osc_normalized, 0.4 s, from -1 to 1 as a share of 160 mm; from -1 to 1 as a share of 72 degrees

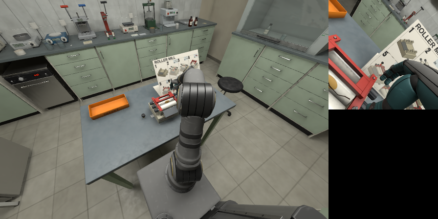R 482 -226 149, 1 -1 -100, 100 -1 1, 50, tips 13 8 105, 17 71 106, 3 71 105. Base. Head -29 50. Camera 7 120 642, 56 -32 -76, -49 -87 0

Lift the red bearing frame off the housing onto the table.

[0.007, 0.345, 0.015, 0.002, 0.008, -0.002, -0.26, 0.000, 0.000, 0.000, 0.000, 0.000, 0.000, 0.000, 0.000, 0.000, 0.000, 0.000, 0.000, 0.000, 0.000]
